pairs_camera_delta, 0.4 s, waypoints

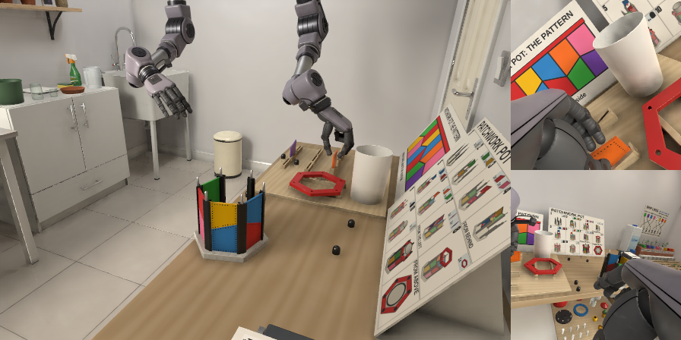R -229 -181 1036, 44 83 33, 43 13 -89, 96, tips 15 -12 123, 26 105 124, 5 106 125, -16 106 122, -40 102 103. L 245 -54 1024, -2 92 39, -92 -17 35, 17, tips 15 -31 124, 22 -63 125, 5 -63 125, -11 -40 66, -27 -38 59. Base. Camera 426, 2 -92 -39

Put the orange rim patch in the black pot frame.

R: position x=+0 y=+0 z=+0 thumb thumb_x=+0 thumb_y=+0 thumb_z=+0 index index_x=+0 index_y=+0 index_z=+0 middle middle_x=+0 middle_y=+0 middle_z=+0 ring ring_x=+0 ring_y=+0 ring_z=+0 | L: position x=+1 y=+3 z=+0 rotation rx=-0.1 ry=+0.0 rz=+0.0 grip=+1 thumb thumb_x=+0 thumb_y=+0 thumb_z=+0 index index_x=+0 index_y=+0 index_z=+0 middle middle_x=+0 middle_y=+1 middle_z=+0 ring ring_x=+0 ring_y=+0 ring_z=+0 little little_x=+0 little_y=+0 little_z=+0 | base forward=+0 left=+0 turn_left=+0.0
